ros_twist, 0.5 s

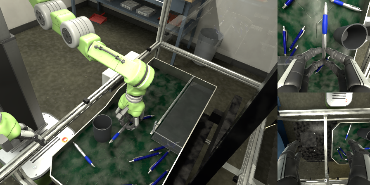R 573 -276 1108, 0 0 -100, 0 100 0, 126, tips 18 -74 147, 18 74 147, -18 74 147, -18 -74 147. L 671 88 947, -7 0 -100, -100 -1 7, 7, tips 18 12 146, 18 -11 146, -18 -5 145, -18 5 145. Camera 906 -329 1593, -32 63 -71, 83 54 11

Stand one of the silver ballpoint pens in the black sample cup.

right_twist: {linear: {x: 0.000, y: 0.000, z: 0.000}, angular: {x: 0.00, y: 0.00, z: 0.00}}
right_gripper: {position: 0.126}
right_thumb: {thumb_x: 0.000, thumb_y: 0.000, thumb_z: 0.000}
right_index: {index_x: 0.000, index_y: 0.000, index_z: 0.000}
right_middle: {middle_x: 0.000, middle_y: 0.000, middle_z: 0.000}
right_ring: {ring_x: 0.000, ring_y: 0.000, ring_z: 0.000}
left_twist: {linear: {x: 0.000, y: 0.001, z: 0.017}, angular: {x: 0.00, y: 0.00, z: 0.00}}
left_gripper: {position: 0.000}
left_thumb: {thumb_x: 0.000, thumb_y: 0.000, thumb_z: 0.000}
left_index: {index_x: 0.000, index_y: 0.000, index_z: 0.000}
left_middle: {middle_x: 0.000, middle_y: 0.000, middle_z: 0.000}
left_ring: {ring_x: 0.000, ring_y: 0.000, ring_z: 0.000}
